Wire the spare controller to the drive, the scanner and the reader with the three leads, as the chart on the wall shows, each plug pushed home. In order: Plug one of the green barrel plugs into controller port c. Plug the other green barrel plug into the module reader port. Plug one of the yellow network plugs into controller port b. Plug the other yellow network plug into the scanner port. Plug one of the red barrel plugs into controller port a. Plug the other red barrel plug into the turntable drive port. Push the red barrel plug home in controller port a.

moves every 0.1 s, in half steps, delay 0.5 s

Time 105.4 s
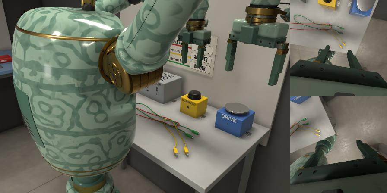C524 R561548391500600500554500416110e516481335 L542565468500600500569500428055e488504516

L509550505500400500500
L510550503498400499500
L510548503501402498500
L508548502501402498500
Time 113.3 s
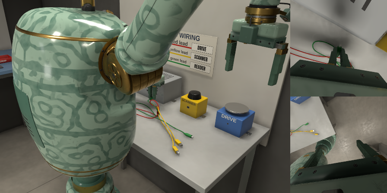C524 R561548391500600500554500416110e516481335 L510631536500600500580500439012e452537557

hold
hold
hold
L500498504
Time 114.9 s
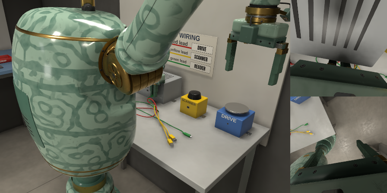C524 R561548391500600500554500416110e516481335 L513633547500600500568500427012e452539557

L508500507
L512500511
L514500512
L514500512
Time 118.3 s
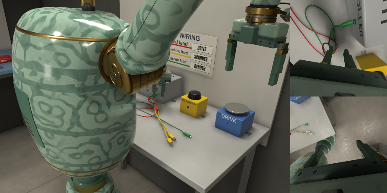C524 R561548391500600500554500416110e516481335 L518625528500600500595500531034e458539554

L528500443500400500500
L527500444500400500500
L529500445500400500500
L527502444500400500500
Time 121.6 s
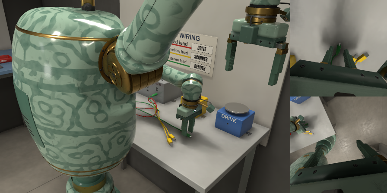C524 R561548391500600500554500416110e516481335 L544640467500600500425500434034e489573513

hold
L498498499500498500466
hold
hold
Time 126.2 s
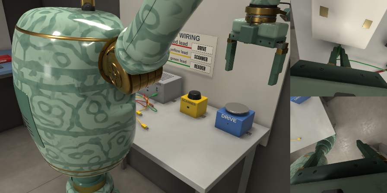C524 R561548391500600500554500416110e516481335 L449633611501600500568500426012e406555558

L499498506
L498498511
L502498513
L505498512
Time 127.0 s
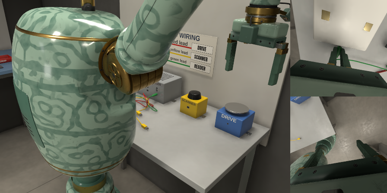C524 R561548391500600500554500416110e516481335 L449633613501600500568499426012e408555558

L506500506
L506500506
hold
hold
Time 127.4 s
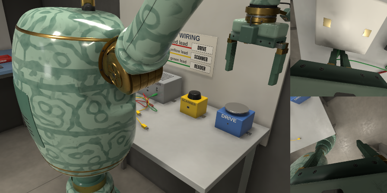C524 R561548391500600500554500416110e516481335 L450633615501600500568500426012e410556558

hold
L508500507
L511500509
L513500510
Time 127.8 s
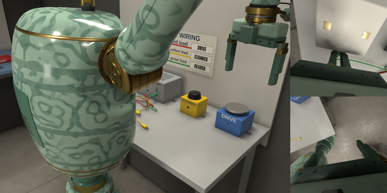C524 R561548391500600500554500416110e516481335 L451633616500600500568500427012e412557558

L514500512
hold
hold
L505500503
L500500500
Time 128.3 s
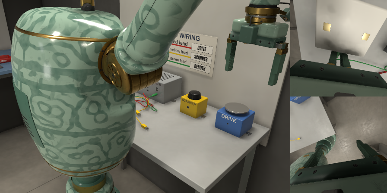C524 R561548391500600500554500416110e516481335 L451633616500600499568500427012e414557559

L499500497
L498500496
hold
hold
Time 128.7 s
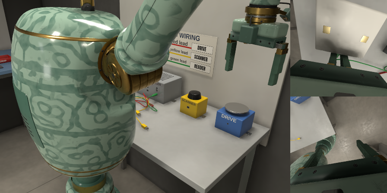C524 R561548391500600500554500416110e516481335 L452633617500600499568500427012e415557559

L499500497500500500522
hold
hold
hold
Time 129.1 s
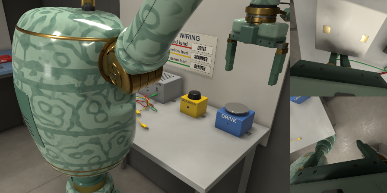C524 R561548391500600500554500416110e516481335 L452633617501600500568500426012e413557559

L499496497
L496482495
L495466488500504500500
L505462464500520500500
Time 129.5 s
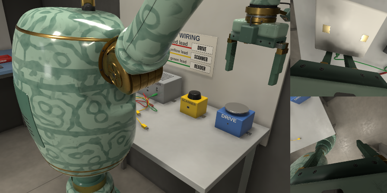C524 R561548391500600500554500416110e516481335 L452633616501600501568500426034e413557559

L518470432499538502500
L531484402499554502500
L539494384498566499500
L545500378498572499500
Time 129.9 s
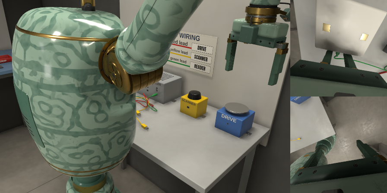C524 R561548391500600500554500416110e516481335 L452631616501600500568500426034e412556558

L550502377497572501500
L555500380497570501500
L558500383498570499500
L560500384498570499500
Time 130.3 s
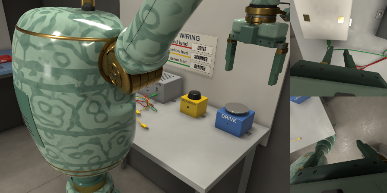C524 R561548391500600500554500416110e516481335 L455625603500600501548501413034e402551557

L560502384497570501500
L561504383497568501500
L561508383500566500500e561528510
L559516382500564500500
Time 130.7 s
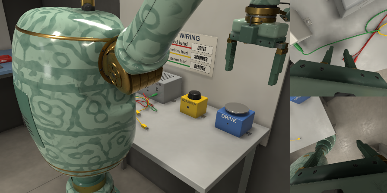C524 R561548391500600500554500416110e516481335 L464625578500600500500500400034e399549556

L559520382498562499500
L553524388498556499500
L545524401500548500500
L535522419500540500500
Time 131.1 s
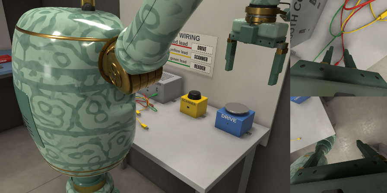C524 R561548391500600500554500416110e516481335 L476626554500600500452500412034e406554558

L528518435498532499500
L517510459498518499500
L508504482500508500500
L500500496
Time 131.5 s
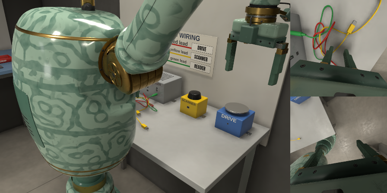C524 R561548391500600500554500416110e516481335 L489631528500600500417500445034e426564557

hold
hold
hold
L497524498500498500500
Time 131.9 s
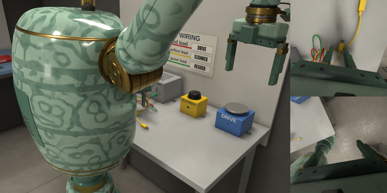C524 R561548391500600500554500416110e516481335 L493634516500600500408500461034e434567556

L495544497500496500500
L495540497500496500500
L498518499
L498506499
L500502500
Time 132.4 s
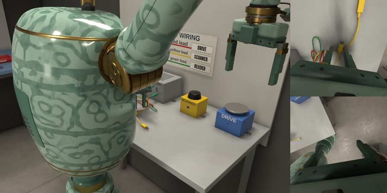C524 R561548391500600500554500416110e516481335 L493634516500600500407500462034e434567556

hold
hold
hold
L497498501
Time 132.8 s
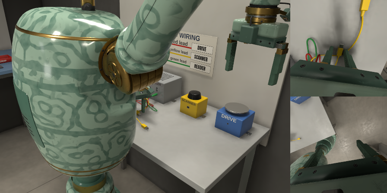C524 R561548391500600500554500416110e516481335 L493641515499600500408499460034e434571554

L496498500
L496500500
hold
L498500499
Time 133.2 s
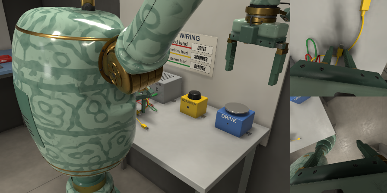C524 R561548391500600500554500416110e516481335 L493641515500600500408500460034e434571554

hold
hold
hold
L500498500500500500466
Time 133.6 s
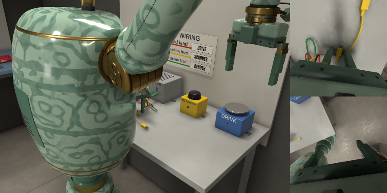C524 R561548391500600500554500416110e516481335 L492641515500600500408500460034e433571554

hold
hold
hold
hold
hold
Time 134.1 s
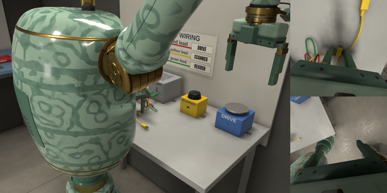C524 R561548391500600500554500416110e516481335 L492641515500600500408500460034e433571554

L500482500500502500500e500486507
L499464502500508500500e503474511
L499454509500532500500
L500454516500560500500
L501456522500584500500
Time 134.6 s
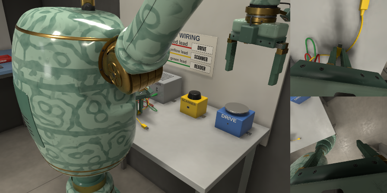C524 R561548391500600500554500416110e516481335 L492641515500600500408500460014e433571554

L501462522499596502500
L502464524499600502500
L501468526500600500500
L500472528500600500500
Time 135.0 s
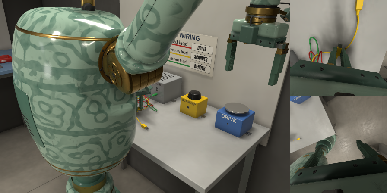C524 R561548391500600500554500416110e516481335 L492634517500600500403500475014e433564557

L502478529500602500500
L502484529500602500500
L502488529500602500500
L502492529500600500500
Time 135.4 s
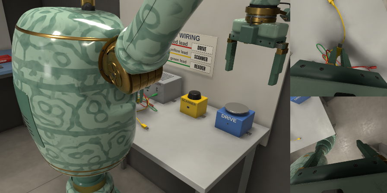C524 R561548391500600500554500416110e516481335 L493627521499600500406500533014e433558559

L502496529500600500500e498472503
L502500529500602500500
L502504529500602500500
L502508529500602500500
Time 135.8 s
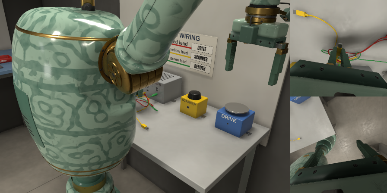C524 R561548391500600500554500416110e516481335 L493622527500600500452500588014e432551560

L504508530500602500500
L503510532500602500500
L501510531500602500500
L501512531500602500500
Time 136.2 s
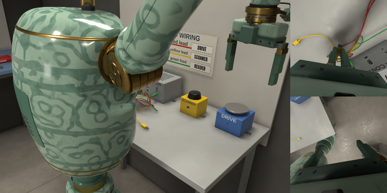C524 R561548391500600500554500416110e516481335 L494622533499600500522500598014e431545561

L502514533500602500500
L502518533500604500500
L502520533500604500500
L502520533500598500500
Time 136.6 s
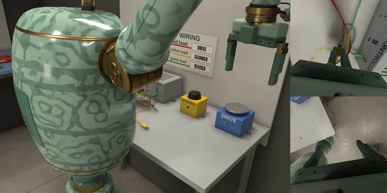C524 R561548391500600500554500416110e516481335 L495624539500600500582500558014e431543561

L503518534500588500500e512492500
L512514539500564500500
L520510541500540500500
L518504529500520500500
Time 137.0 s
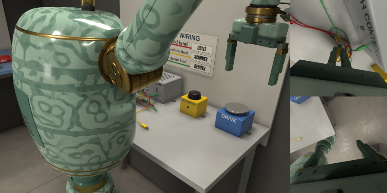C524 R561548391500600500554500416110e516481335 L495627546500600500599500488014e431542561

L510502515
hold
hold
hold
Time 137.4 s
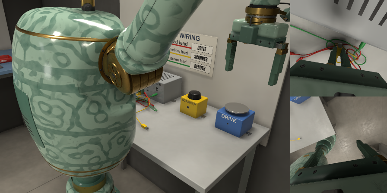C524 R561548391500600500554500416110e516481335 L496631553500600500574500433014e434541561

hold
L500498500
L502498504
L503498506
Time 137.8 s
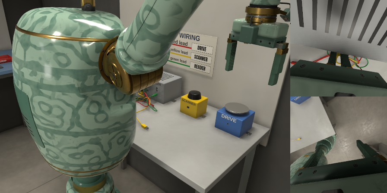C524 R561548391500600500554500416110e516481335 L499632557500600500568500427014e436541561

L504500509
L506500510
L507500508
L506500506
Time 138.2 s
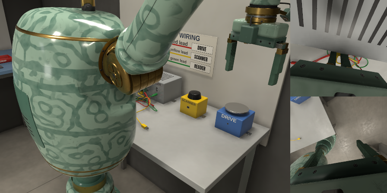C524 R561548391500600500554500416110e516481335 L499632557500600500568500427014e436541561

L506498506
L506498506
L506500506
L508502507
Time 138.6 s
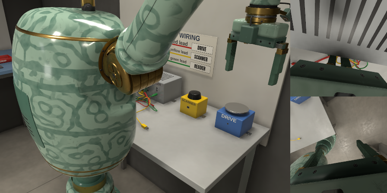C524 R561548391500600500554500416110e516481335 L500632559500600500568500427014e437541561

hold
hold
L501502503501502498500
hold
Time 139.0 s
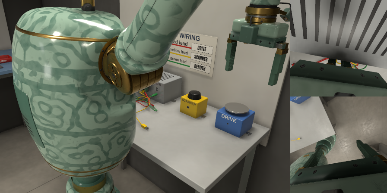C524 R561548391500600500554500416110e516481335 L502631560500600500568500427014e438541560

hold
L502502504
L506502506
L510502510
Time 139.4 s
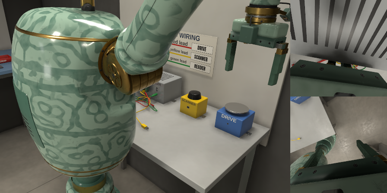C524 R561548391500600500554500416110e516481335 L502631561500600500568500427014e439542560

L514502512
L516502516
L516502516
hold
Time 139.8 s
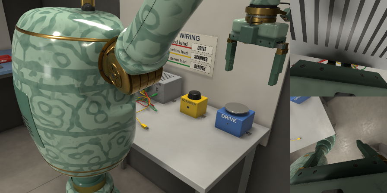C524 R561548391500600500554500416110e516481335 L502631561500600500567500426014e439542560

L508500507
L503500502
L500500500
L498500499
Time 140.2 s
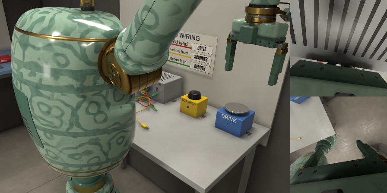C524 R560548391500600500554500416110e516481335 L503631562500600499568500426014e440542560

hold
hold
L501500498500500500520
hold
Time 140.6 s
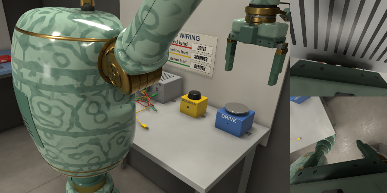C524 R561548391500600500554500416110e516481335 L503631562500600500568500426014e440542560

L498500499
L497490498
L495472497
L495458488500486500500
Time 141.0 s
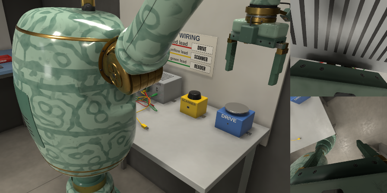C524 R561548391500600500554500416110e516481335 L503631562501600500567500426014e439542560

L493450475500466500500
L493460464500442500500
L495476456499420502500
L498490451499406502500
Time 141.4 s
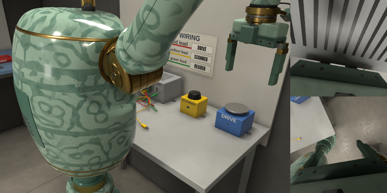C524 R561548391500600500554500416110e516481335 L503631561501600500567500426034e439541560

L501492450500402500500
L499494449500402500500
L498496448498400499500
L498500448498400499500
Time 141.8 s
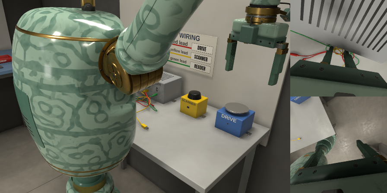C524 R561548391500600500554500416110e516481335 L502622557501600501583500443034e435537561

L498504448500400500500e510510499
L499506446500402500500
L500508444500402500500
L497512445500402500500
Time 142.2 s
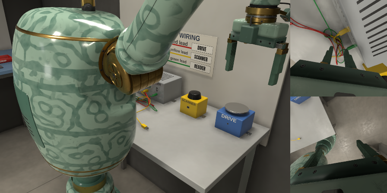C524 R561548391500600500554500416110e516481335 L502620547500600501600500508034e436539561

L497516445500402500500
L498518443500400500500
L496518442500400500500
L498520443501402498500
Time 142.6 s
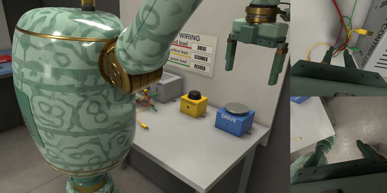C524 R561548391500600500554500416110e516481335 L501621537500600501570500571034e437542561

L499520442501402498500
L500520440498402499500
L497518441498402499500
L497516441500402500500
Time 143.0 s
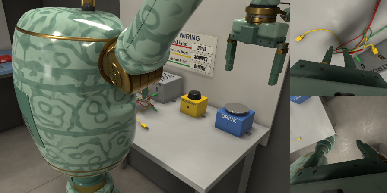C524 R561548391500600500554500416110e516481335 L500624525499600500506500600034e441548559

L499514437500402500500
L498514435500402500500
L498512435500400500500e529546470
L499510437500404500500e536526474
